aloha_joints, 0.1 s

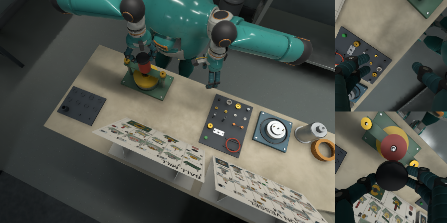R joints 139 47 -68 102 -58 101 140, 368 -4 269, 0 0 -100, -67 75 0, 47, tips 0 -32 145, 12 33 146, -12 31 147. L joints 122 97 -56 128 -52 107 -78, 324 265 243, 0 0 -100, -83 -56 0, 73, tips 0 46 145, 12 -45 146, -12 -45 146. Torso joints 404. Base. Camera 756 271 917, -31 -13 -94, -39 92 0
[2.138, 1.686, -0.982, 2.230, -0.901, 1.866, -1.367, 0.58, 0.000, 0.046, 0.145, 0.012, -0.045, 0.146, -0.012, -0.045, 0.146, 2.429, 0.815, -1.180, 1.777, -1.007, 1.768, 2.443, 0.37, 0.000, -0.032, 0.145, 0.012, 0.033, 0.146, -0.012, 0.031, 0.147, 0.404, 0.000, 0.000, 0.000]

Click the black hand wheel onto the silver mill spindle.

[2.138, 1.686, -0.982, 2.230, -0.901, 1.866, -1.367, 0.59, 0.000, 0.046, 0.145, 0.012, -0.045, 0.146, -0.012, -0.046, 0.146, 2.432, 0.801, -1.181, 1.773, -1.008, 1.762, 2.451, 0.26, 0.000, -0.007, 0.137, 0.012, 0.013, 0.142, -0.012, 0.012, 0.142, 0.404, 0.000, 0.000, 0.000]
